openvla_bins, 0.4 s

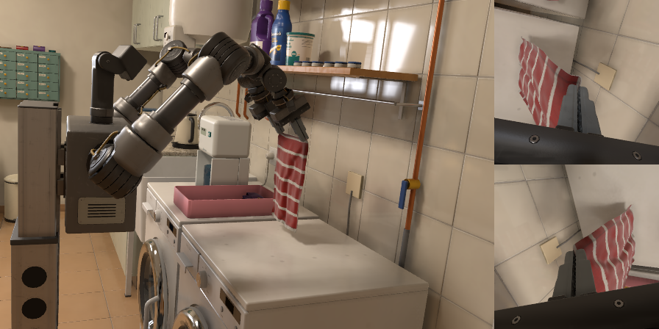R 175 -87 1504, 47 81 35, -81 55 -19, 2. L 112 -122 1666, 47 81 35, 81 -55 19, 2. Base. Camera 1375, 8 -98 -18

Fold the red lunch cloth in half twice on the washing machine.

142 139 135 131 129 122 3 141 139 136 130 130 122 0 128 128 128
